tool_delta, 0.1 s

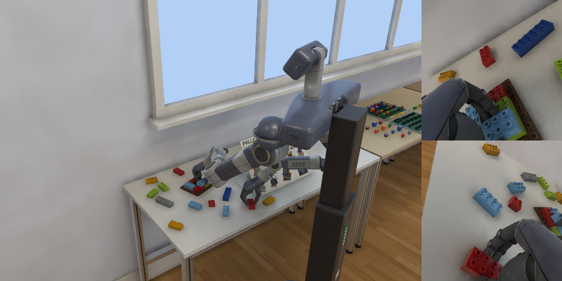R 188 1115 1509, 0 100 0, -100 0 -8, 25, tips 16 26 124, 23 66 125, 7 66 125, -10 42 56, -22 42 51. L -54 1090 1668, 0 100 0, 78 0 -62, 27, tips 15 -23 125, 23 -65 125, 7 -66 125, -10 -43 56, -22 -41 51. Base. Camera 1917, 0 46 89, 100 1 0

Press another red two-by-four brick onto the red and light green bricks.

R500500500500500500485t503533487i498482494m499481492r500500500l501499501 L500500500500500500504t500502500i500497500m500497500r500500500l500500500
